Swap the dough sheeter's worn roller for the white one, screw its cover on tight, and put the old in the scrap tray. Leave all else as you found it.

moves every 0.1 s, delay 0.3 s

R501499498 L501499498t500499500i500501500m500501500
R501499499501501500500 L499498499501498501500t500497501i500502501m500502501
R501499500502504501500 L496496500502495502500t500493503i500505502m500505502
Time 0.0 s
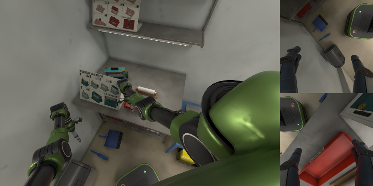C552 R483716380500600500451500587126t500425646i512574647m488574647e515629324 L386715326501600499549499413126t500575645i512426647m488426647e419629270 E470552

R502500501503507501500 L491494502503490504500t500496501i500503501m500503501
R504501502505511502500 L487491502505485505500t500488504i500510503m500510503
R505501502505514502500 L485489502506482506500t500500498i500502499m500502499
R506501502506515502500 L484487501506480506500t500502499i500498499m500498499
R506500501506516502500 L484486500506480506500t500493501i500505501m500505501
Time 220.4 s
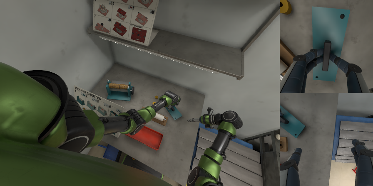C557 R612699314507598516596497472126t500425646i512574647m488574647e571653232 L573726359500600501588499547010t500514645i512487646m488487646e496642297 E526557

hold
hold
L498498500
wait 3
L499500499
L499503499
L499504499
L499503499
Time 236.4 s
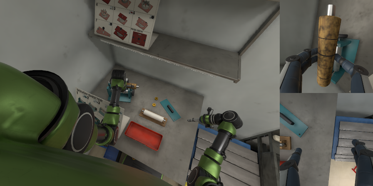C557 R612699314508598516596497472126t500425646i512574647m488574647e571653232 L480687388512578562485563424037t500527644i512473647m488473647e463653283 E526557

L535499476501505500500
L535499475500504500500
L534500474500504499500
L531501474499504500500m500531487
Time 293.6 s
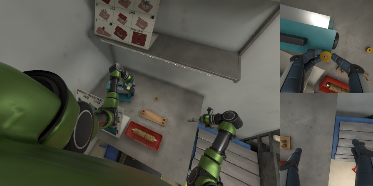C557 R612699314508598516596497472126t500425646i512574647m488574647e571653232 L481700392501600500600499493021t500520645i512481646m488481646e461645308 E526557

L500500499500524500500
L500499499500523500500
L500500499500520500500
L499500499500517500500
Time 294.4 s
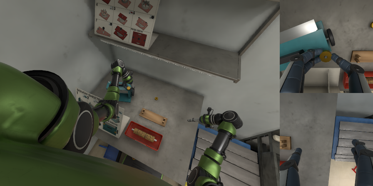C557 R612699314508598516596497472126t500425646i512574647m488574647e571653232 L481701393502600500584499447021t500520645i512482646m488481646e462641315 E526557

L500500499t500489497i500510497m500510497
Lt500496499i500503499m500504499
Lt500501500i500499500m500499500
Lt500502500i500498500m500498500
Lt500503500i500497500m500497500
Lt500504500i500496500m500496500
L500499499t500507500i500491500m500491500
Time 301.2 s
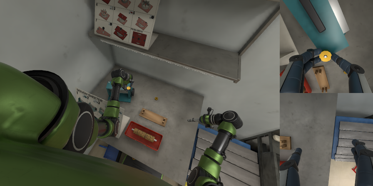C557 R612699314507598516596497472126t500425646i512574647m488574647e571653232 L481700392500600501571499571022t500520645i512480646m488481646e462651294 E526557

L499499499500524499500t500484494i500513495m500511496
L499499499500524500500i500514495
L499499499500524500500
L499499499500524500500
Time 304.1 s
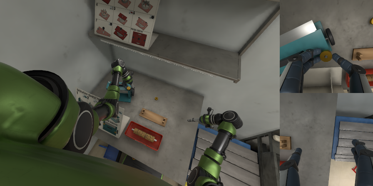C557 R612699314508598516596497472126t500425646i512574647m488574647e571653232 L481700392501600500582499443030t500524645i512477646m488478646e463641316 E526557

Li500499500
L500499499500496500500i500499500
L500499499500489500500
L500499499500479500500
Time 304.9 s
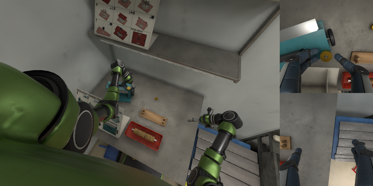C557 R612699314508598516596497472126t500425646i512574647m488574647e571653232 L481700392501600500592499460041t500530645i512471646m488472646e462642313 E526557

L500499499501461500500
L500499499501461500500
L500499498501461500500
L500499498501461500500
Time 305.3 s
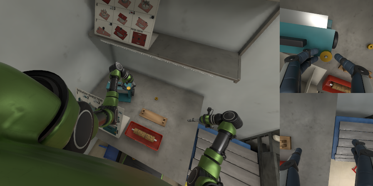C557 R612699314508598516596497472126t500425646i512574647m488574647e571653232 L481700392501600500600499498041t500530645i512471646m488472646e461645307 E526557

L500499498501462500500
L500499499500462500500
L500499499500462500500
L500500499500461500500
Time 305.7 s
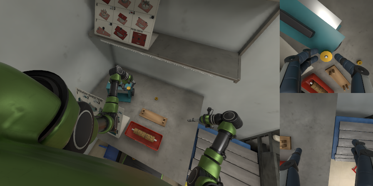C557 R612699314508598516596497472126t500425646i512574647m488574647e571653232 L481700392501600500588499548041t500530645i512471646m488472646e462649298 E526557

L501500499501461500500
L501499499501464500500
L500499500501470500500
L500498500501479500500
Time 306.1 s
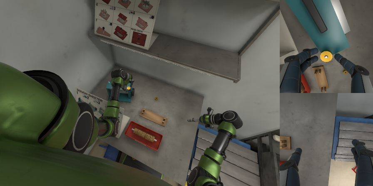C557 R612699314508598516596497472126t500425646i512574647m488574647e571653232 L481700392501600500557500582041t500530645i512471646m488472646e463651292 E526557

hold
hold
hold
hold
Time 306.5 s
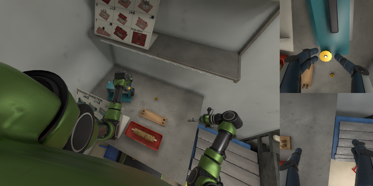C557 R612699314508598516596497472126t500425646i512574647m488574647e571653233 L481700392501600501532499595041t500530645i512471646m488472646e464652290 E526557

Lt500496500i500504500m500503500
Li500505500m500504500
Lt500495500
Lt500496500i500505500m500504500
Lt500496500i500505500m500504500
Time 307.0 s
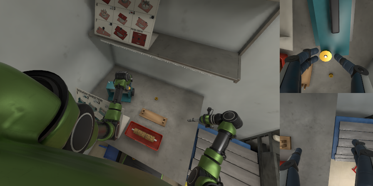C557 R612699314508598516596497472126t500425646i512574647m488574647e571653232 L482700392500600501531499595036t500527645i512474646m488474646e464652290 E526557

Lt500496500i500505500
Lt500496500i500505500m500504500
Lt500496500i500501500
Lt500501500i500499500m500500501
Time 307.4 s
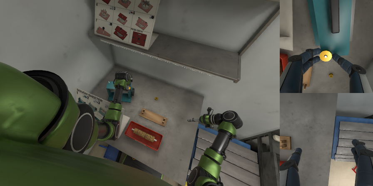C557 R612699314508598516596497472126t500425646i512574647m488574647e571653232 L482700392500600501531499595028t500523645i512479646m488477646e464652290 E526557

Lt500494498i500505498m500503499
Lt500488495i500511496m500509497
Lt500485494i500513496m500511496
hold
L499499499500504500500t500487496
L499499499500510500500
L499499499500516500500
L500499498500521500500
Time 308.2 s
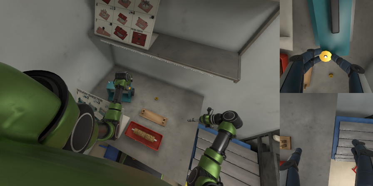C557 R612699314508598516596497472126t500425646i512574647m488574647e571653232 L482700392500600501531499595022t500519644i512481646m488480646e464652290 E526557

L500499498500523500500t500488496i500510497
L500499499500524500500t500490497i500509498m500508498
L500499499500524500500
L499499499500524500500t500489496i500510497
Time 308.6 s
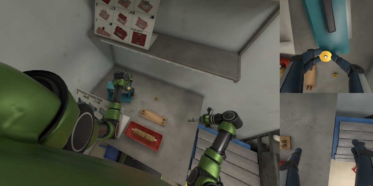C557 R612699314507598516596497472126t500425646i512574647m488574647e571653232 L481700392500600501545499589022t500520645i512481646m488480646e463651291 E526557

L499499499500524500500i500509497
L499499499500524500500t500490496
L500499499500524500500t500488496i500510497m500509497
L499499499500524499500t500486495i500511496m500510497
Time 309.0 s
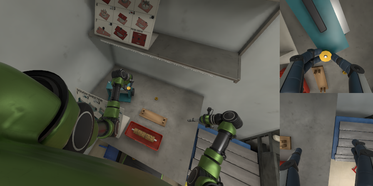C557 R612699314508598516596497472126t500425646i512574647m488574647e571653232 L481700392500600501569499573022t500520645i512481647m488480646e462651294 E526557

L499499499500524499500t500485494i500513495m500512496
L499499499500524499500
L500499499500524500500i500512496
L500499499500524500500
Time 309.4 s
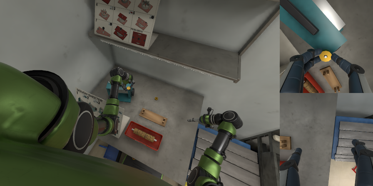C557 R612699314507598516596497472126t500425646i512574647m488574647e571653232 L481700392501600501588499548022t500520645i512481646m488480646e462649298 E526557

L500499499500524500500t500487496i500510497m500509497
L499499499500523500500t500489496i500509497m500508497
L499499499500523500500t500487496i500510497m500510497
L499499499500524500500t500485494i500512496m500511496
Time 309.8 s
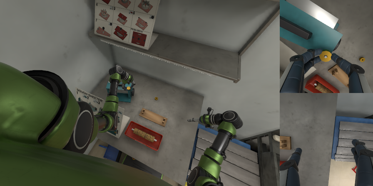C557 R612699314508598516596497472126t500425646i512574647m488574647e571653232 L481700392501600501598499521021t500519645i512481646m488480646e461647303 E526557

L499499499500524500500
L499499499500524500500
L499499499500524500500t500486495i500511496
L499499499500524500500t500485494i500512496
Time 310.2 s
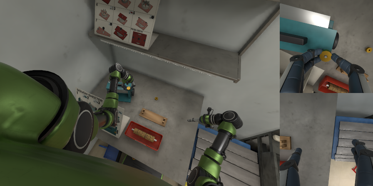C557 R612699314507598516596497472126t500425646i512574647m488574647e571653232 L481700392501600501600499493022t500520645i512481646m488480646e461645307 E526557

L500499499499524500500
L500499499499523500500
L500499499500521500500
L499499499500517500500
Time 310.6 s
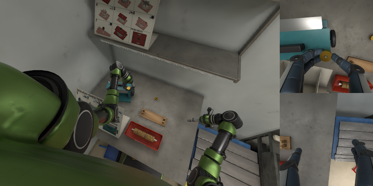C557 R612699314507598516596497472126t500425646i512574647m488574647e571653232 L481701392501600501595499469022t500520645i512482646m488480646e462644311 E526557

L500499499500511500500
hold
hold
Lt500488496i500510497m500510497
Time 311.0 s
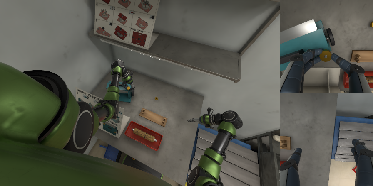C557 R612699314508598516596497472126t500425646i512574647m488574647e571653232 L481701392502600500584499446021t500520645i512481646m488480646e462641315 E526557

Lt500490497i500508498m500508498
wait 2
Lt500492498i500507498m500506498
Lt500497499i500502499m500502499
Lt500501500i500499500m500499500
Lt500502500i500498500m500498500
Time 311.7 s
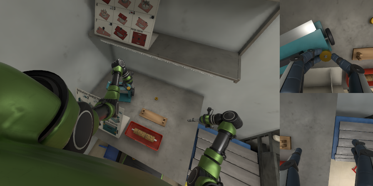C557 R612699314508598516596497472126t500425646i512574647m488574647e571653232 L481700392501600500582499442025t500521645i512480647m488479646e463641316 E526557

Lt500503500i500497500m500497500
Lt500504500i500496500m500496500
Lt500507500i500492500m500493500
Lm500495500
hold
Lt500502500
L499499499500498500500
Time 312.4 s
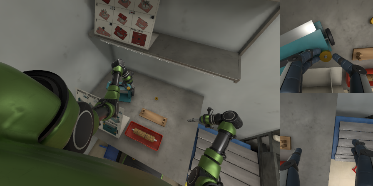C557 R612699314508598516596497472126t500425646i512574647m488574647e571653232 L481701392501600500582499442036t500527645i512474647m488473646e463640316 E526557

L499499499500492500500
L499499500500484500500
L500499499500474500500
L500499499500467500500
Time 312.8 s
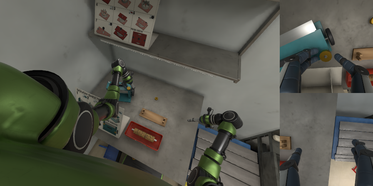C557 R612699314508598516596497472126t500425646i512574647m488574647e571653232 L481700392501600499582499443041t500530645i512471647m488472646e463641316 E526557

L500499498500463500500
L500499499501462500500
L500499499501461500500
L500499499501461500500
